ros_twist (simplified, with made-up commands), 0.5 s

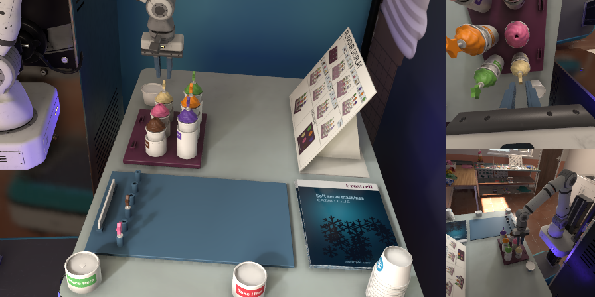R 497 63 172, 2 18 -98, -99 13 0, 19. Camera 496 -1275 853, 11 81 -57, 99 -10 6

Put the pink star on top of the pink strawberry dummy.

twist: {linear: {x: -0.035, y: -0.181, z: 0.020}, angular: {x: -0.01, y: 0.00, z: 0.00}}
gripper: {position: 0.024}
